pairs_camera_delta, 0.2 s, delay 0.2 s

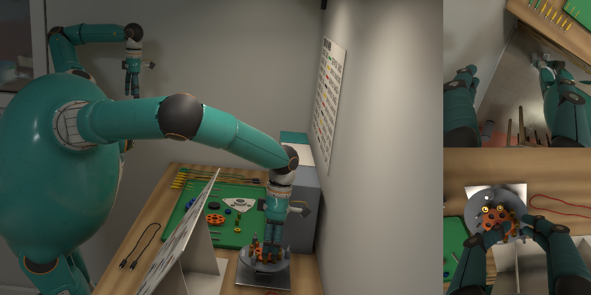R 119 255 1166, -12 96 24, -9 23 -97, 17, tips 0 -19 146, 12 15 146, -12 16 146. L -336 -196 1787, -7 95 31, 34 32 -89, 126, tips 0 75 145, 12 -74 147, -12 -74 147. Base. Camera 691, 7 -95 -31

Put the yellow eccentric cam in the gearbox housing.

R: position x=-11 y=-40 z=+13 rotation rx=+0.5 ry=+0.0 rz=-0.1 grip=-1 thumb thumb_x=+0 thumb_y=+2 thumb_z=-1 index index_x=+0 index_y=+0 index_z=+0 middle middle_x=+0 middle_y=+0 middle_z=+0 | L: position x=+0 y=+0 z=+0 | base forward=+0 left=+0 turn_left=+0.0
